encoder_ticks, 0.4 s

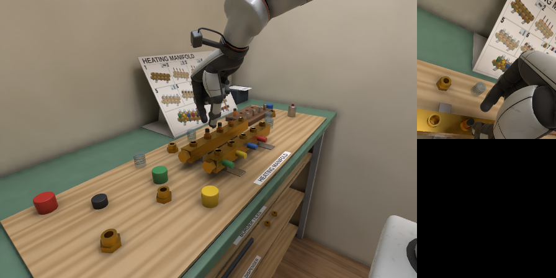R joints -11 -1 110 -37 47 30, 619 63 117, 0 0 -100, 96 -29 0, 9, tips 21 45 176, 22 88 178, 9 61 93, -14 57 83, -31 57 75. Torso joints 325. Base. Camera 209 499 321, 63 -66 -41, -73 -68 -2
1927,2031,3297,1624,2586,2384,9,21,45,176,22,88,178,9,61,93,-14,57,83,-31,57,75,325,0,0,2048

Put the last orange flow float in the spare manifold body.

2060,2081,3229,1754,2554,2180,10,21,43,176,21,90,178,9,61,100,-14,57,90,-30,56,83,325,0,0,2048
